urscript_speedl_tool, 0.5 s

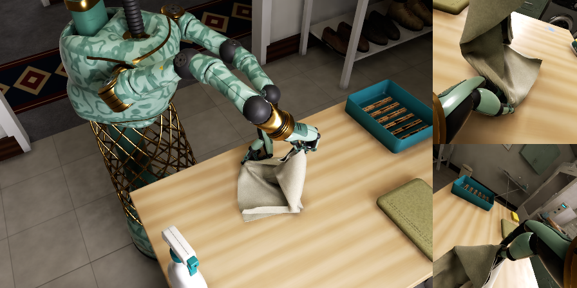R 165 687 601, 10 99 10, 99 -10 -1, 0, tips 12 33 105, 15 43 105, 5 38 53. L 35 830 689, -75 58 -32, -65 -56 51, 0, tips 12 -32 106, 14 -43 105, 5 -38 53. Camera 1626, -4 73 68, 100 6 0

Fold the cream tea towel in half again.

speedl(in_tool([0.002, -0.003, 0.000, 0.00, 0.00, 0.00]), a=5) # right
rq_move(255) # right
set_thumb([0.000, 0.000, 0.000]) # right
set_index([0.000, 0.000, 0.000]) # right
set_middle([0.000, 0.000, 0.000]) # right
speedl(in_tool([-0.001, 0.003, 0.002, 0.00, 0.00, 0.00]), a=5) # left
rq_move(254) # left
set_thumb([0.000, 0.000, 0.000]) # left
set_index([0.000, 0.000, 0.000]) # left
set_middle([0.000, 0.000, 0.000]) # left
